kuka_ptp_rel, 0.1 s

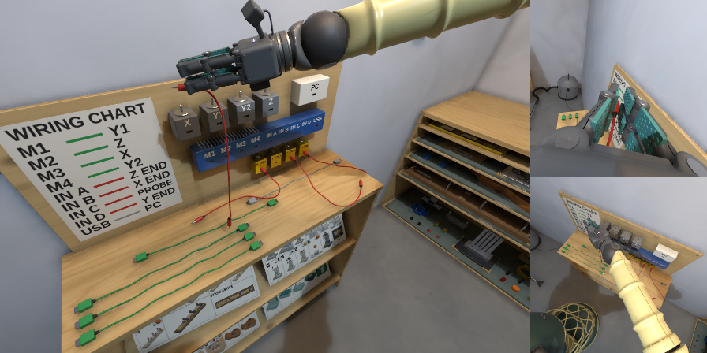R joints 148 46 40 120 57 -12 62, 712 -38 1254, 45 86 -22, 89 -46 1, 11. Torso joints 580. Camera 278 96 1387, 64 -42 -64, -55 -84 1

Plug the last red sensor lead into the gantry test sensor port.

PTP_REL {A1 3.42, A2 -0.07, A3 -3.33, A4 0.75, A5 -1.05, A6 -1.30, A7 1.83}
GRIP(0.0)
